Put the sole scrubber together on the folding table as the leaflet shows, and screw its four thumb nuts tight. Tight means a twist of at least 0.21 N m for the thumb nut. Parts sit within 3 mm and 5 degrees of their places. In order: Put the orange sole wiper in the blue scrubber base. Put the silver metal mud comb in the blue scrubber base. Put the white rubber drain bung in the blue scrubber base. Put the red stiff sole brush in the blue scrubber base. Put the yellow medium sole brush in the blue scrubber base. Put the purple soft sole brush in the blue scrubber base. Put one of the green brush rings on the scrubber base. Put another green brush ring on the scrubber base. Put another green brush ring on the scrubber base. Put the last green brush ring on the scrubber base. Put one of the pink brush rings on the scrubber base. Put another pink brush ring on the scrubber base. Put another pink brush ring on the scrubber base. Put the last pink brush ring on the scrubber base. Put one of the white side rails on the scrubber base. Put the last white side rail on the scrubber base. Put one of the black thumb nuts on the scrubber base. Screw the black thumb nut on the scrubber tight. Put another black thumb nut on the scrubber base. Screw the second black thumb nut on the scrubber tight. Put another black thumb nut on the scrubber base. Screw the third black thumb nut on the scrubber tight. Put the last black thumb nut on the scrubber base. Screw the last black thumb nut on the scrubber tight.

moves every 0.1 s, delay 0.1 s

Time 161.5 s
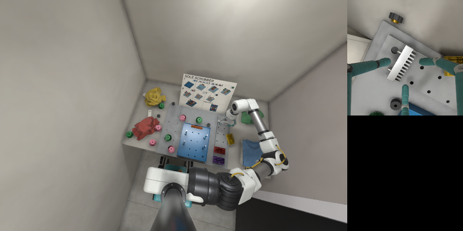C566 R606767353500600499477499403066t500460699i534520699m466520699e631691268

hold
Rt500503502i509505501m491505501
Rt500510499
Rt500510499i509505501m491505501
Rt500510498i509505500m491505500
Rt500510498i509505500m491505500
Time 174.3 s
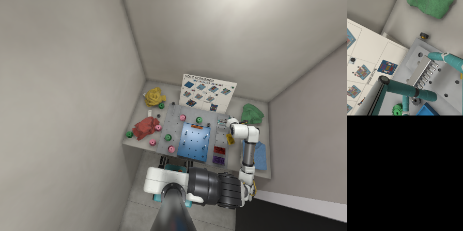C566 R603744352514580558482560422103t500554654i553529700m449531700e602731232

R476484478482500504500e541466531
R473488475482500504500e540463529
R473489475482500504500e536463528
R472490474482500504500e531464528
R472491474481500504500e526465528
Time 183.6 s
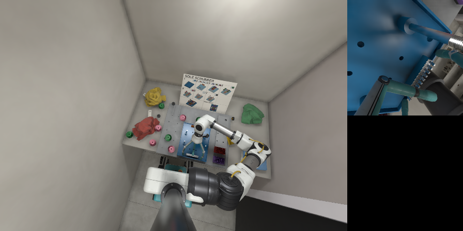C566 R537775293488587453478452415126t500554654i566538698m432539699e619701281

Ri495497501
hold
hold
R499491499
R499482499
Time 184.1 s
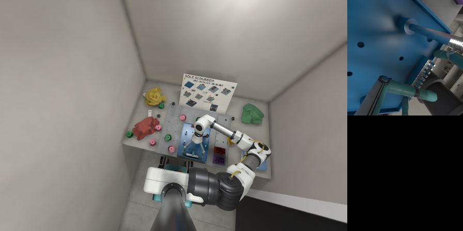C566 R537775293488587453478451415119t500554654i562536699m437536700e619701281

R499469500
R498461501501500499500
R497452503504499499500
R496447505508498498500
R494445508513498497500
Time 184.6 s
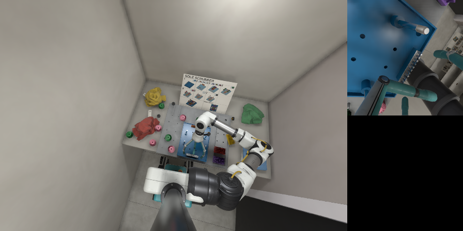C566 R537762294489589455478454414119t500554654i562536699m437536700e621697283

R493447511517497497500
R492450513519496496500
R492453514520496496500e499467523
R492457513519496496500e499461525
R493462512518497496500
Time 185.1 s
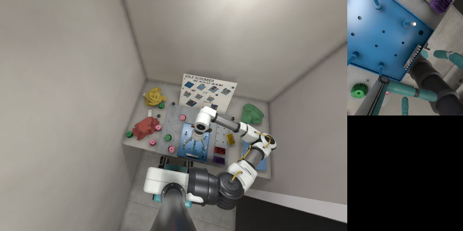C566 R535741301496598480481480404119t500554654i562536699m437536700e620684293

R494468509515497497500e499464518
R495473508512498498500e500466514
R496479506509498498500
R497484504507499498500
R498490502504499499500
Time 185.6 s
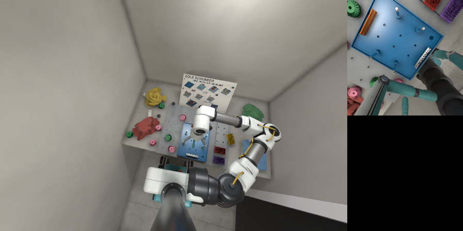C566 R534731306500600497483497401119t500554654i562536699m437536700e619673299

hold
R498498500
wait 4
R498499499
hold
hold
B501503500
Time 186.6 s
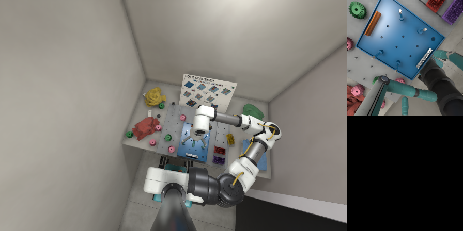C566 R534729306500600499484499401119t500554654i562536699m437536700e619671301

B502514500
B504528500
B507542500
B509553500
B510560500
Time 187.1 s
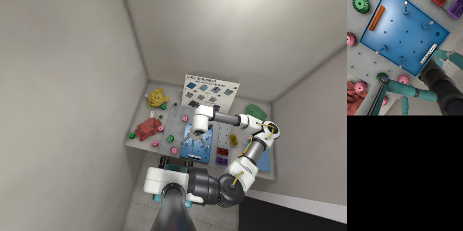C566 R529729307499600499484499401119t500554654i562536699m437536700e611672304

B509560501
B509557501
B508549500
B507539500
B504526500
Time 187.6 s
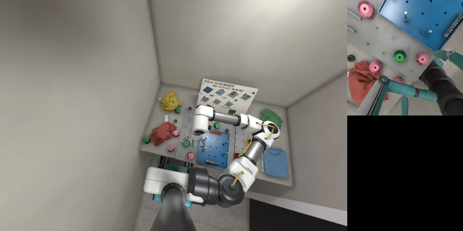C566 R535729306501600499484499401119t500554654i562536699m437536700e620671301

B502512500
hold
hold
hold
hold
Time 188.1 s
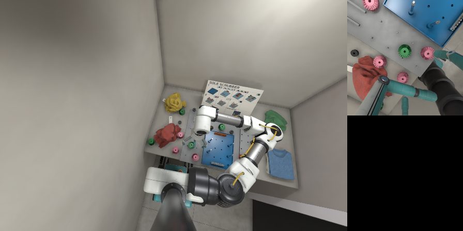C566 R535729306500600499484499401119t500554654i562536699m437536700e621671299

hold
R489501503500501499500t500481518i472484500m529484500 B500500500
R482502507t500420543i477486500m524486500
R474505512500503500500t500407541i487492499m513492499
R466506516500504500500t500425522i507504500m493504500e474499525
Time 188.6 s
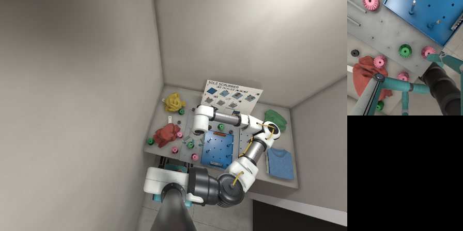C566 R531730308500600499483499401051t500504689i540523700m460523700e615672304

R459507519500505500500t500454504i513508500m486508500e468493530
R454507522501505500500t500471500i515509500m485509500
R453508523501505500500t500479500i512507500m488507500
R452509523501505500500t500491500
R452509523500505500500t500497500
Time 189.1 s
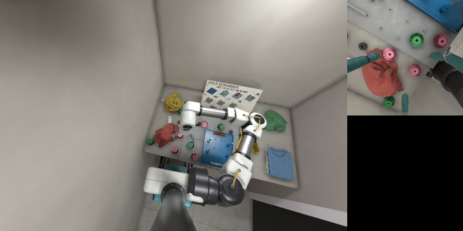C566 R515733316500600499477499403122t500432700i558534700m442534700e599672317

R453510522500506500500
R456509521501505501500
R460508519501505501500
R465507517501504501500
R470506515
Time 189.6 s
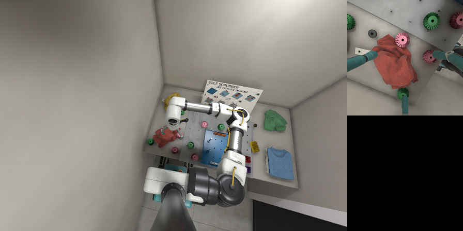C566 R498737325500600499470499405125t500431700i560534700m440534700e583675324

R477504511501503500500
R483503507
R490502504
hold
hold
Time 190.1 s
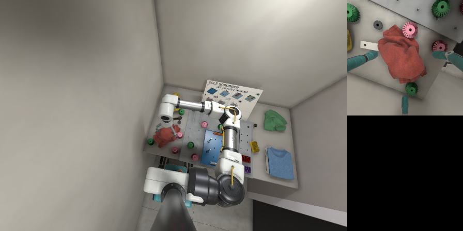C566 R491739329500600499467499406125t500431700i560534700m440534700e577675326

hold
hold
R498505499
R497512498
R496522498
R497529498
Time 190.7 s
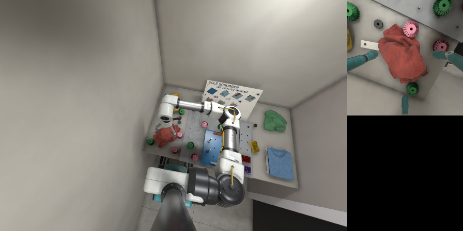C566 R490741329500600500467500406125t500431700i560534700m440534700e577676326

R497536498
R498539498
R498538498
R498535497
R498531498
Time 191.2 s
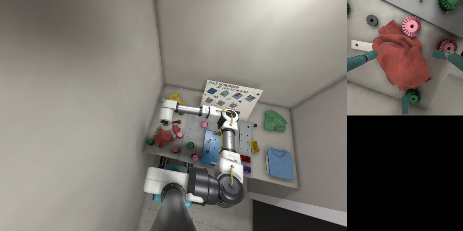C566 R489756329500600499467499406125t500431700i560534700m440534700e576685323

R497526498
R498520498
R498514498
R498508499
hold
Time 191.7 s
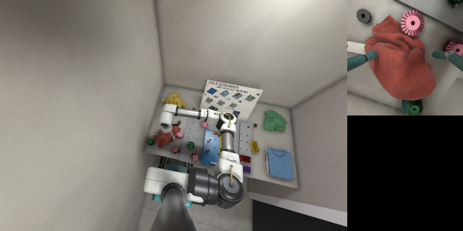C566 R489765328500600499467500406125t500431700i560534700m440534700e576689322

R499501499
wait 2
R499499499
hold
Rt500505500i496498500m503498500
hold
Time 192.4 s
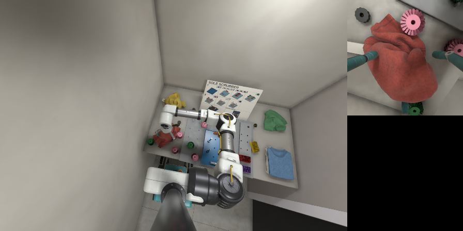C566 R489766328500600500467500406124t500432700i559534700m441534700e576689322

Rt500505500m503498500
Rt500505500i496498500m504498500
Rt500505500i496498500
Rt500505500i496498500m504498500
Rt500505500i496498500m504498500
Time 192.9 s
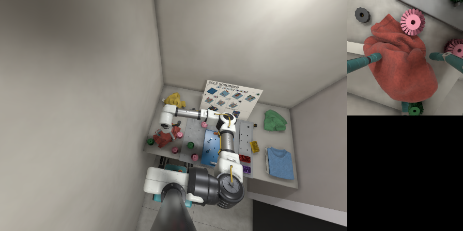C566 R489766328500600500467500406110t500440700i553531700m446531700e576689322

Rt500505500i496498500
Rt500505500i496497500m504498500
Rt500505500i496497500m504498500
Rt500505500i496497500m504498500
R499495499t500505500i496498500m504498500
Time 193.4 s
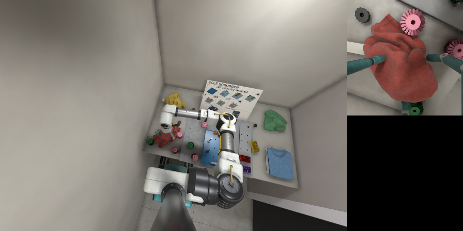C566 R489766328500600500467500406095t500448700i547527700m452528700e576689322

R499489500t500505500i496498500m504498500
R499483500t500505500i496498500m504497500
R499480500t500505500i496498500m504497500
R498479500t500505500i496497500m504497500e501487505
R498478500t500505500i496497500m504498500
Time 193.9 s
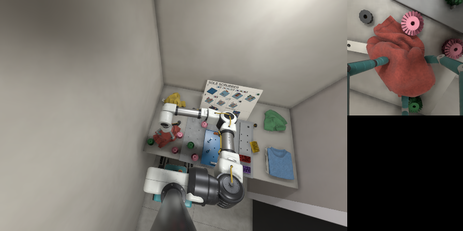C566 R489761328500600500467500406082t500455700i542524700m457525700e576687323

R498478499t500505500i496497500m504498500
R498479499t500505500i495498500m504498500
R499480499t500505500i495498500m505498500
R499480500t500505500i495498500m505497500
R499483500t500505500i496497500m505497500
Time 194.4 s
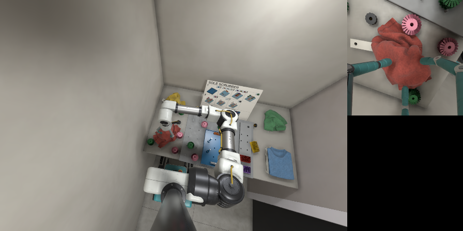C566 R489752328500600500467500406066t500464700i534520700m464521700e576681325

Rt500505500i495497500m505497500
Rt500505500i495497500m505497500
Rt500505500i495497500m505497500
Rt500505500i495497500m505497500
Rt500505500i495497500m505497500
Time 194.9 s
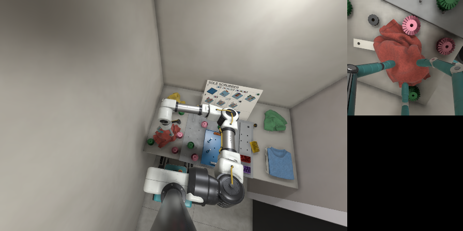C566 R489750328500600500467500406051t500471700i528516700m471517700e576680325

Rt500505500i495497500m505497500
Rt500505500i495497500m505497500
Rt500505500i495497500m505497500
Rt500505500i495497500m505497500
Rt500505500i495497500m505497500
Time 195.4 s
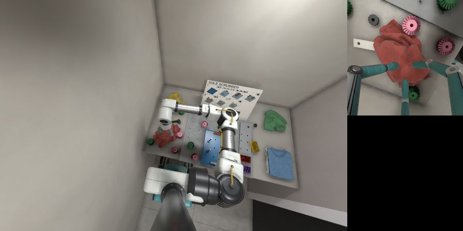C566 R489750328500600500467500406032t500480700i520511700m479512700e576680325

Rt500505500i495497500m505497500
Rt500505500i495497500m505497500
Rt500505500i495497500m505497500
Rt500505500i495497500m505497500
Rt500505500i495497500m505497500
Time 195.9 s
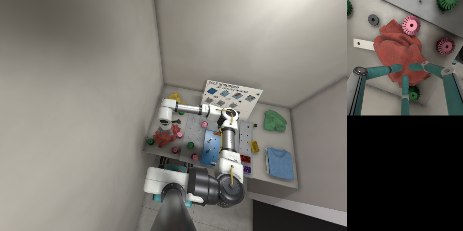C566 R489750328500600500467500406016t500487700i513507700m486508700e576680325

Rt500505500i495497500m505497500
Rt500497500i501501500m501500500
Rt500490500i507504500m494503500
Rt500484500i513507500m488507500
Rt500483500i515509500m485508500
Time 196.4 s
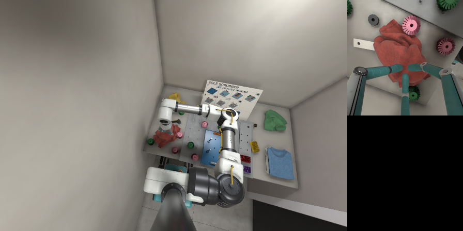C566 R489750328500600500467500406023t500482700i515509700m485509700e576680325

Rt500483500i516509500m485509500
Rt500483500i515509500m485509500
Rt500483500i515509500m485509500
Rt500483500i515509500m484509500
Rt500483500i516509500m484509500
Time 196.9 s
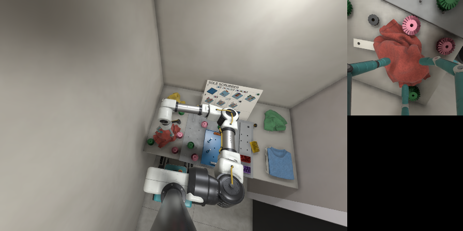C566 R489750328500600500467500406078t500454700i539523700m461523700e576680325

Rt500484500i515508500m485508500
hold
Rm495503499
hold
hold
R499504499
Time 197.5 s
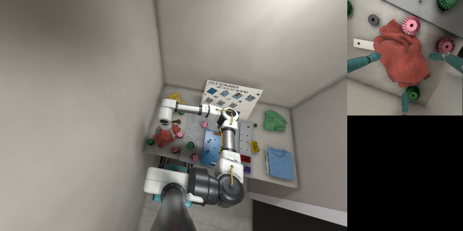C566 R489750328500600500467500406111t500438700i554531700m446531699e576680325

R498510499
R498518498
R498523498
R498526497
R498527498500500500500
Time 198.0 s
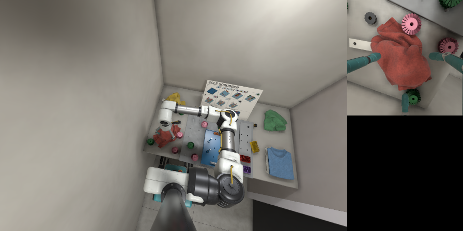C566 R488757328500600499467500406111t500438700i554531700m446531699e575684324

R498525497
R498522497
R498517497
R499513497
R499508498
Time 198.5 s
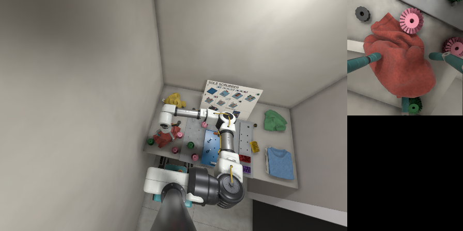C566 R488766327500600499467499406111t500438700i554531700m446531699e575688322

hold
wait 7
Rm501499501
Rt500504500i497498500m505497501
Rm505497500
Rt500504500i497498500
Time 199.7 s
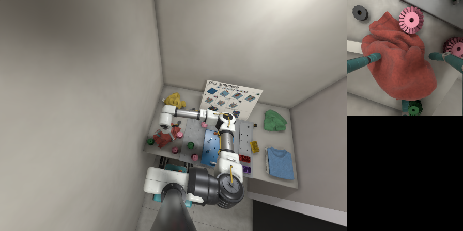C566 R488767327500600499467499406107t500440700i552530700m449529700e575689322

Rt500505500i496498500m504498500
Rm504498500
Rt500505500i496498500m504498500
Rt500505500i496498500m504498500
Rt500505500i496498500m504498500
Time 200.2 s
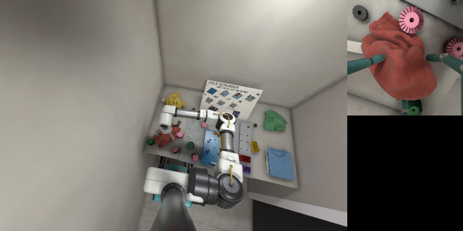C566 R488767327500600499467499406095t500446700i548527700m454526700e575689322

Rt500505500i496498500m504498500
Rt500505500i496498500m504497500
Rt500505500i496498500m504497500
Rt500505500i496498500m504497500
Rt500505500i496498500m505498500
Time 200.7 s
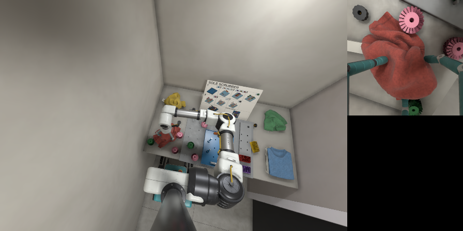C566 R488767327500600499467499406080t500455700i541524700m460522700e575689322

Rt500505500i496497500m505498500
Rt500505500i495497500m505498500
Rt500505500i495497500m504497500
Rt500505500i495498500m505497500
Rt500506500i495497500m505497500
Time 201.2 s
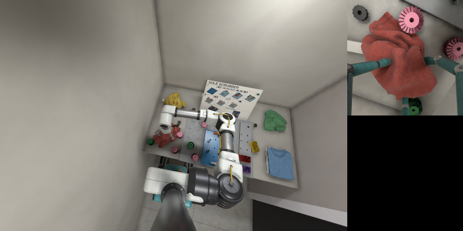C566 R488767327500600499467499406065t500462700i535520700m467519700e575689322

Rt500506500i495497500m505497500
Rt500506500i495497500m505497500
Rt500506500i495497500m505497500
Rt500506500i494497500m505497500
Rt500506500i494497500m505497500
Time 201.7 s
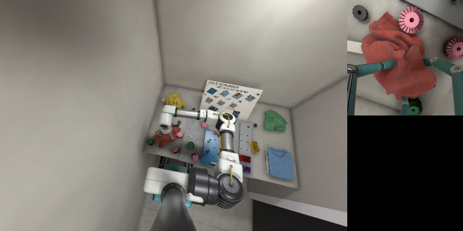C566 R488767327500600499467499406050t500471700i529516700m473515700e575689322

Rt500506500i494497500m505497500
Rt500506499i494497499m505497499
Rt500506499i494497499m506497499
Rt500506500i494497500m505497500
Rm504498500
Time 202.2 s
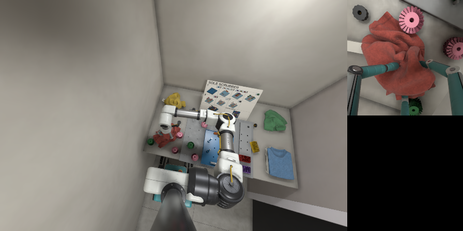C566 R488767327500600499467499406030t500481699i520512699m481511699e575689322

Rt500504500i496497500m504498500
Rt500505500i495497500m505497500
Rt500506500i494497500m505497500
Rt500505500i494497500m505497500
Rt500506499i494497499m506497499
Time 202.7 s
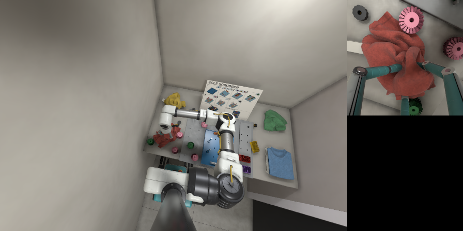C566 R488767327500600499467499406017t500488700i514508700m485508700e575689322

Rt500506499i493496499m507497499
Rt500506500m507497499
Rt500506500i493496499m506496499
Rt500507500i493496499m507496499
Rt500508497i491495496m509495496
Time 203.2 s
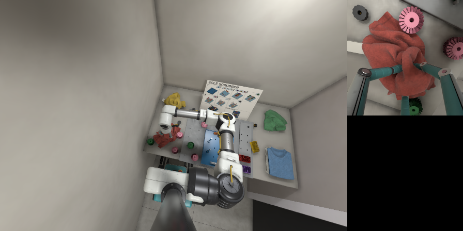C566 R488767327500600499467499406011t500491701i511506701m487507701e575689322

R499495499t500519492i477487490m523487490
R500489499t500528486i465480481m535479481
R500483499t500531485i461478478m538477479
R500480499i462478479
R499479499
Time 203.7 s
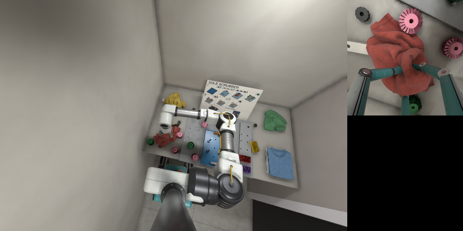C566 R488762327500600499467499406006t500495699i509505700m490506700e575687323

R499479499
R499479499
R499479500
R499479500
R499479500
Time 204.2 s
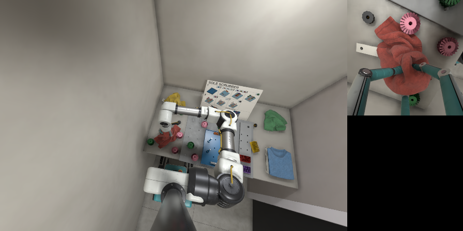C566 R488754327500600499467499406006t500495699i509505700m490506700e576683324

R499479499
R500479499
R499483498
R499489498
R499494499
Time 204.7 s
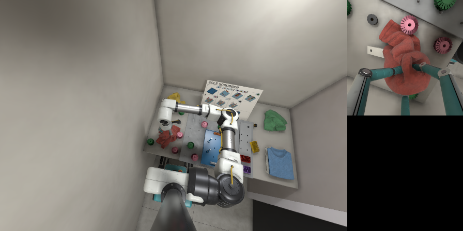C566 R488747327500600499467499406006t500495699i509505700m490506700e576680325

hold
hold
hold
hold
hold
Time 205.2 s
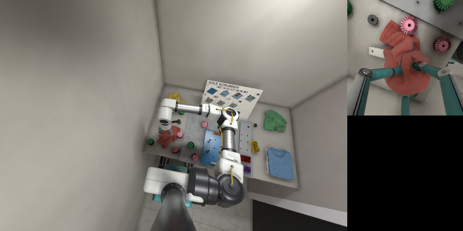C566 R488747327500600499467499406006t500495699i509505700m490506700e575679325

hold
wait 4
R498497501
R496495502
R493492504
R491491505
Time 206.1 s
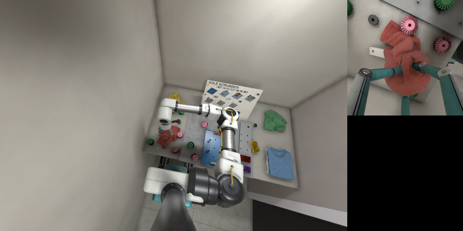C566 R488746327500600499467499406006t500495699i509505700m490506700e575679326

R489489506
R489488506
R488487507
R488487507
R487486508
